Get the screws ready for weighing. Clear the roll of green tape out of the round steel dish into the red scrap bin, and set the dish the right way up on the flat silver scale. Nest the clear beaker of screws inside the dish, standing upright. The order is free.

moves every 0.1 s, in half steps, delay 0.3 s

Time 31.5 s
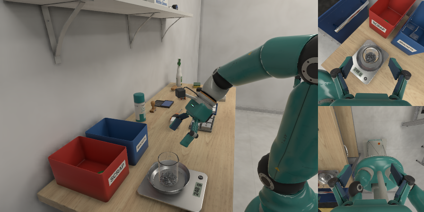C523 R638554401500600500593500463096e671514340 L514580372438577483473500596090e568512316

hold
hold
hold
hold
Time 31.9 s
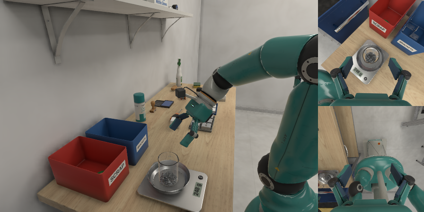C523 R638554401500600500593500463096e671514340 L514580372438577483473500596090e568512316

done
